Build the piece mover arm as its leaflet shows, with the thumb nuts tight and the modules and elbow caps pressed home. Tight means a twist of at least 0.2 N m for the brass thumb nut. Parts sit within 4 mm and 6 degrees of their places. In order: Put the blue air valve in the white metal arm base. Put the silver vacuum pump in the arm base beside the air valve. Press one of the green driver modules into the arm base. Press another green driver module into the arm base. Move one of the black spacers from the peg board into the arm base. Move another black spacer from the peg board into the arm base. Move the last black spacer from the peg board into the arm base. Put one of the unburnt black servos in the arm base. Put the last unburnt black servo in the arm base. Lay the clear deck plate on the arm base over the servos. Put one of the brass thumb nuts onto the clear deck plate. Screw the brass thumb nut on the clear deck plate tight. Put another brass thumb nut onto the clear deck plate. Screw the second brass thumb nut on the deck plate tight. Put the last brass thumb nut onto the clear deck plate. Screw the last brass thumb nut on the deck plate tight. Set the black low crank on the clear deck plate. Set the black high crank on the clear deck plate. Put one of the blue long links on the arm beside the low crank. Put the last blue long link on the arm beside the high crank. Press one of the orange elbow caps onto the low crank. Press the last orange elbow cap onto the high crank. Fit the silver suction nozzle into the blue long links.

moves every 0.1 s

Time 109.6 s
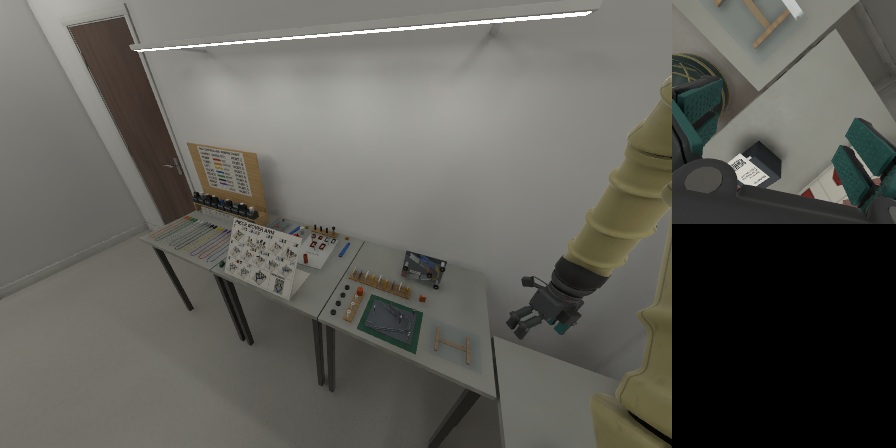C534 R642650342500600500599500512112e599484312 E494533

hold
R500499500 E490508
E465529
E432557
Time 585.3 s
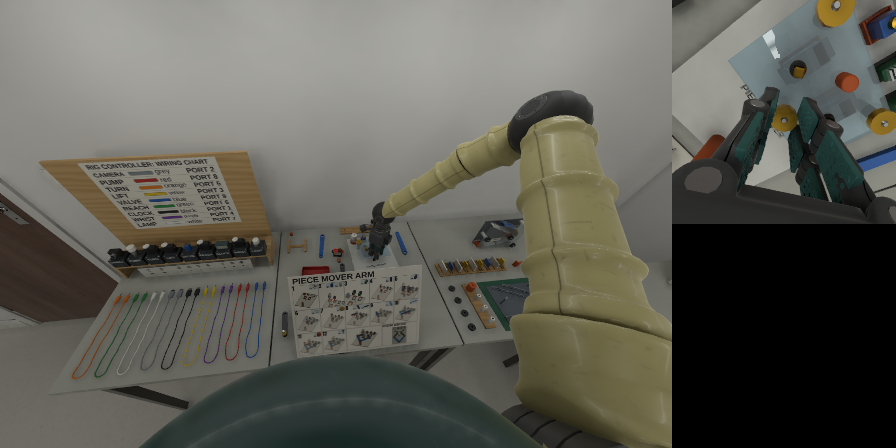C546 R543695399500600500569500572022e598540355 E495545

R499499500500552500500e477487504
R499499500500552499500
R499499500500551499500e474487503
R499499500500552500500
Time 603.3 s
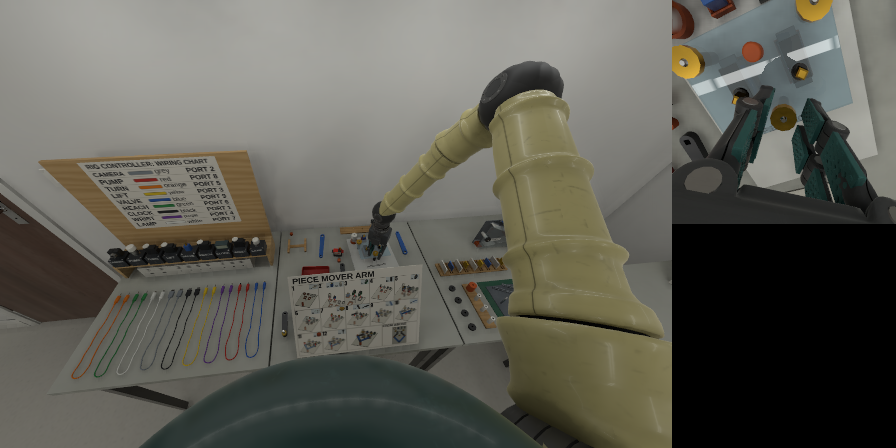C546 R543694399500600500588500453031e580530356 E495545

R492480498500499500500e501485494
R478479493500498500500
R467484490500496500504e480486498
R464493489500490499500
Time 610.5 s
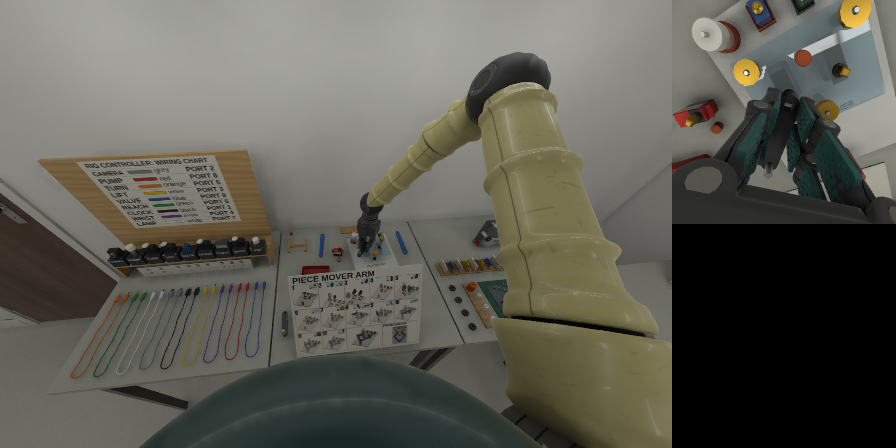C546 R532688404500600500583499445018e574528356 E495545

R500502499
R499502500
R499502500
hold
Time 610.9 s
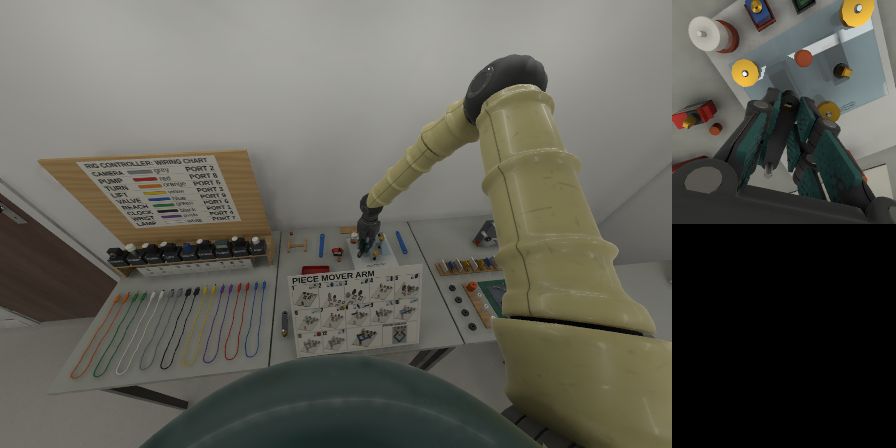C546 R532689404500600500583499445018e573529357 E495545

hold
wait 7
R500501499
R500502498500501501500
hold
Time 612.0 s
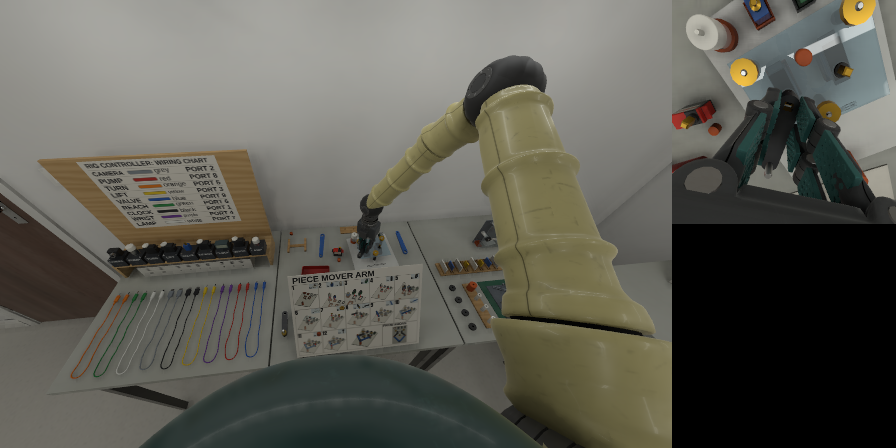C546 R532690403500600500583500444018e573529357 E495545

R501500499
hold
hold
R499500500
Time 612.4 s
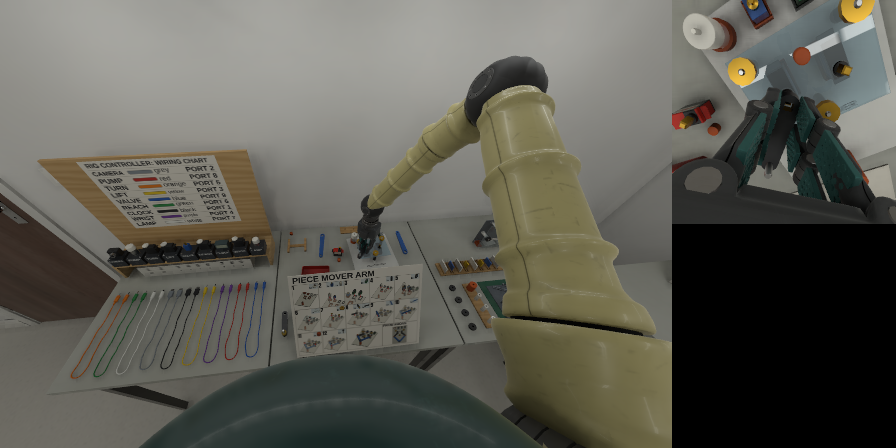C546 R532690403499600500583500444018e574529357 E495545

R499501500
R499502500e501502501
hold
R499502499
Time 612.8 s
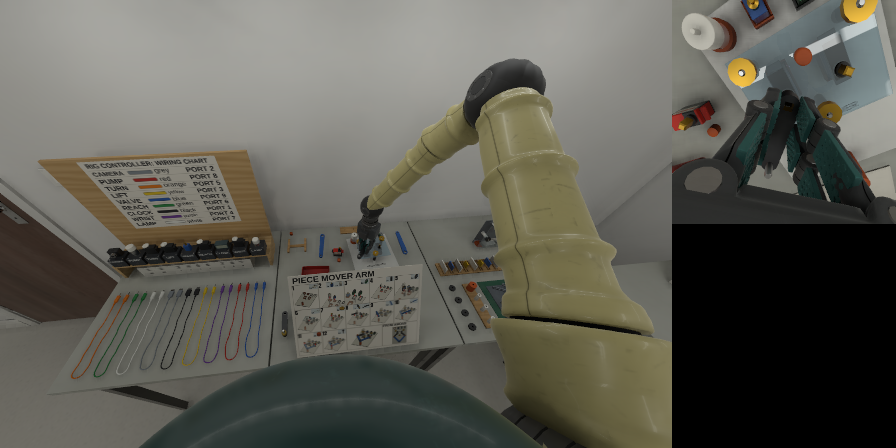C546 R532691403499600500583500444018e574530357 E495545

R500502499
R500502499
R500502499
R499502500
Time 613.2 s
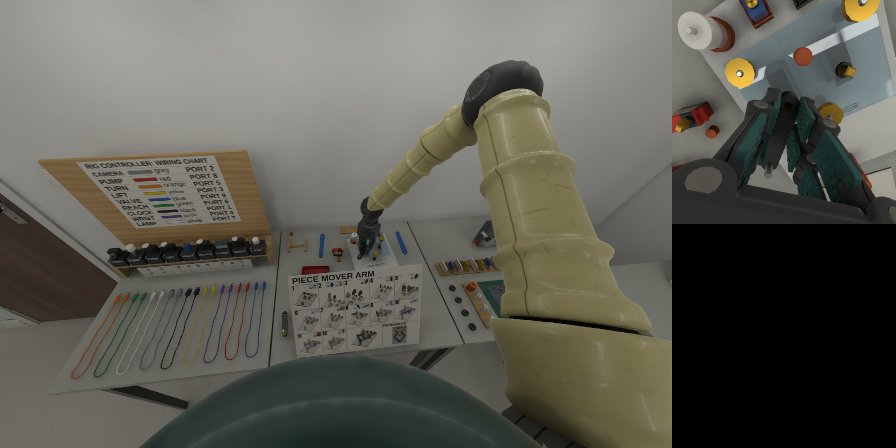C546 R532692403499600500583500444018e573531357 E495545

R499502500
R500502499
R500502499
R499502500
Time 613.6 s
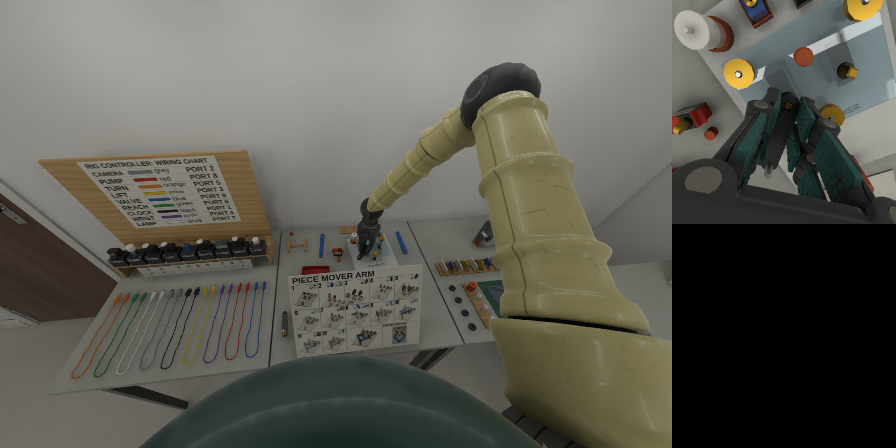C546 R532693403499600500583500444018e573531358 E495545

R499502500
R499502500
R500502500
R500502500
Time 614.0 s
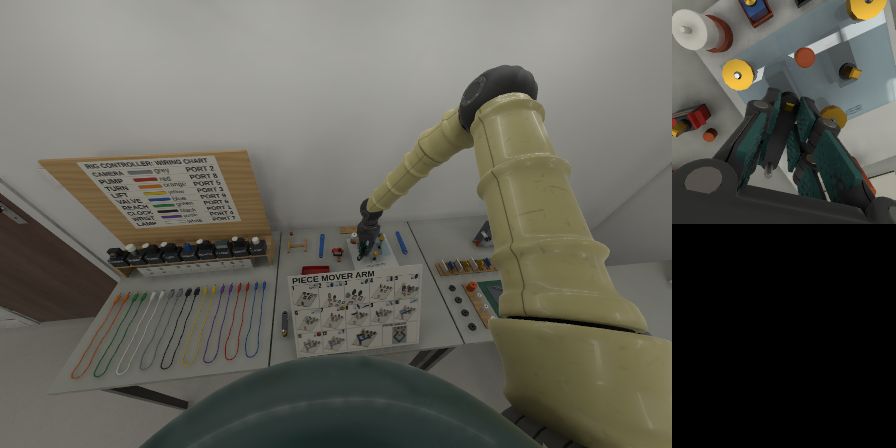C546 R532694403500600500583500444018e573532358 E495545

R500503500
R500500500
hold
hold
